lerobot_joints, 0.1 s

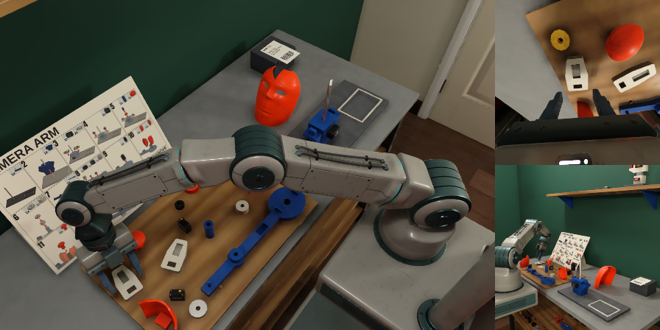R joints -40 66 7 46 10 80 51, 503 487 67, -34 7 -94, -19 -98 0, 58. Torso joints 501. Base. Camera 50 613 946, 39 -49 -78, -78 -63 0
{"j1.pos": -39.7, "j2.pos": 65.8, "j3.pos": 7.0, "j4.pos": 46.5, "j5.pos": 10.0, "j6.pos": 79.9, "j7.pos": 51.4, "grip.pos": 53, "t1.pos": 501.0, "forward.pos": 0.0, "left.pos": 0.0, "turn_left.pos": 0.0}

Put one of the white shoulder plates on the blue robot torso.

{"j1.pos": -39.7, "j2.pos": 66.0, "j3.pos": 7.0, "j4.pos": 46.7, "j5.pos": 10.0, "j6.pos": 79.4, "j7.pos": 51.3, "grip.pos": 53, "t1.pos": 500.9, "forward.pos": 0.0, "left.pos": 0.0, "turn_left.pos": 0.0}
